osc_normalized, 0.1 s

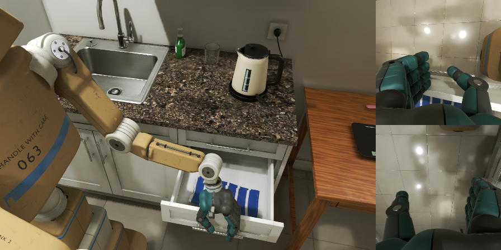R 662 -244 888, 0 0 -100, 0 100 0, 156, tips 0 -96 181, 43 93 184, 14 93 184, -14 93 184, -43 93 184. L 614 96 736, 24 -33 -91, -97 -8 -23, 45, tips 0 37 180, 43 -34 183, 14 -34 183, -14 -34 183, -43 -34 183. Camera 595 -426 1784, -14 69 -71, 98 20 0

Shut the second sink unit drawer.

[0.000, 0.000, 0.000, 0.000, 0.000, 0.000, -1.00, 0.000, 0.000, 0.000, 0.000, 0.000, 0.000, 0.000, 0.000, 0.000, 0.000, 0.000, 0.000, 0.000, 0.000, 0.000, -0.005, 0.102, -0.009, 0.037, -0.011, 0.002, 0.41, 0.000, 0.000, 0.000, 0.000, 0.000, 0.000, 0.000, 0.000, 0.000, 0.000, 0.000, 0.000, 0.000, 0.000, 0.000]
